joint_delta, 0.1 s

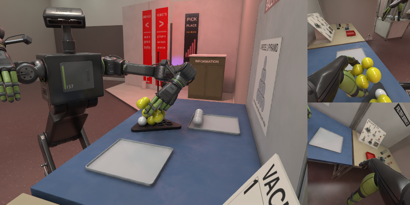R joints 0 95 38 134 -86 88 -132, 336 -316 230, 0 0 -100, 100 0 0, 96, tips 15 -12 123, 21 106 124, 4 106 125, -13 107 122, -28 104 102. L joints 81 39 -72 69 125 -81 -21, 505 134 120, -50 -28 -82, -49 87 0, 77, tips 15 -2 125, 24 -94 126, 6 -93 125, -10 -43 56, -22 -41 51. Torso joints 355. Base. Camera 1108 -406 377, -71 65 -27, 67 74 0

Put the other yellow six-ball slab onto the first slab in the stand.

R500500500501499500500500 L465548523475562425477486t502468498i498518500m500515498r500500500l500500500
